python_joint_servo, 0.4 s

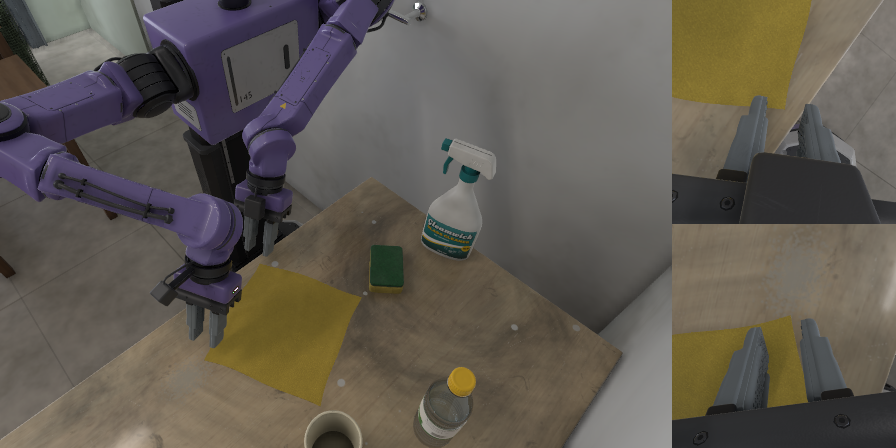R joints 141 69 32 114 47 96 76, 486 -427 64, 19 -38 -90, -90 -43 0, 28. L joints 124 -19 62 82 -47 -45 36, 400 -249 63, 18 -38 -91, -90 -43 0, 28. Torso joints 750. Camera 867 -504 755, -45 45 -77, 70 72 1
right.servo_j([2.458, 1.198, 0.556, 1.992, 0.823, 1.681, 1.323])
right.gripper.move(0.028)
left.servo_j([2.158, -0.327, 1.088, 1.437, -0.826, -0.786, 0.635])
left.gripper.move(0.028)
torso.move(0.750)

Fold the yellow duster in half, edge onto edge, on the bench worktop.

right.servo_j([2.336, 1.201, 0.552, 1.940, 0.804, 1.552, 1.388])
left.servo_j([1.959, -0.367, 1.096, 1.333, -1.018, -0.825, 0.704])
